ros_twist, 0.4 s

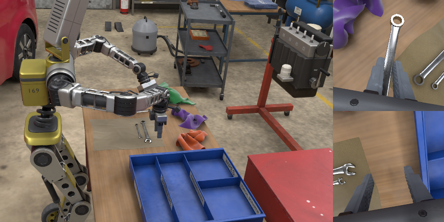R 485 -189 132, 0 0 -100, 0 -100 0, 50. L 546 165 102, 37 -49 -79, -80 -60 0, 15. Base. Camera 86 -1706 1130, 24 84 -49, 97 -23 7

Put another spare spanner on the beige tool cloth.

right_twist: {linear: {x: 0.000, y: 0.000, z: 0.000}, angular: {x: 0.00, y: 0.00, z: 0.00}}
right_gripper: {position: 0.050}
left_twist: {linear: {x: -0.075, y: -0.119, z: -0.033}, angular: {x: 0.00, y: 0.00, z: -0.57}}
left_gripper: {position: 0.000}
cmd_vel: {linear: {x: 0.000, y: 0.000}, angular: {z: 0.000}}
